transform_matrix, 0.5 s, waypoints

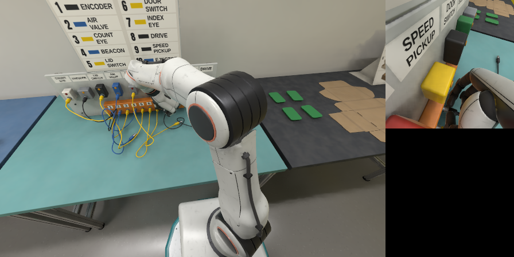R 638 218 889, 35 29 -89, 0 -95 -31, 1, tips 20 50 154, 29 80 157, 9 64 89, -15 61 79, -31 59 72. Base. Head -8 49. Camera 19 147 1410, 65 -9 -75, -14 -99 0
matrix: 0.937 0.001 0.349 0.638 -0.108 -0.951 0.291 0.218 0.332 -0.310 -0.891 0.889; gripper: 0.001; thumb: 0.020 0.050 0.154; index: 0.029 0.080 0.157; middle: 0.009 0.064 0.089; ring: -0.015 0.061 0.079; little: -0.031 0.059 0.072
base: 0.000 0.000 0.000
head: -0.135 0.849

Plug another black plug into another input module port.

matrix: 0.927 -0.011 0.375 0.629 -0.127 -0.950 0.287 0.219 0.353 -0.313 -0.882 0.888; gripper: 0.007; thumb: 0.023 0.046 0.155; index: 0.025 0.087 0.157; middle: 0.009 0.061 0.101; ring: -0.014 0.055 0.087; little: -0.030 0.056 0.081
head: -0.133 0.849
